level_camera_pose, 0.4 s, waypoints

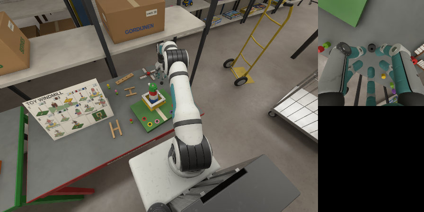R 23 784 819, 0 100 -1, -19 1 98, 41, tips 0 -30 146, 27 -9 146, 16 23 146, -16 23 146, -26 -8 146. Base. Camera 888, 0 83 55, 100 0 0
R506696455500600499481501598041t500500500i500500500m500500500r500500500l500500500 B500500500

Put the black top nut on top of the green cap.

R506697457500600500465500594044t500499500i502499501m501502501r499502501l498499501
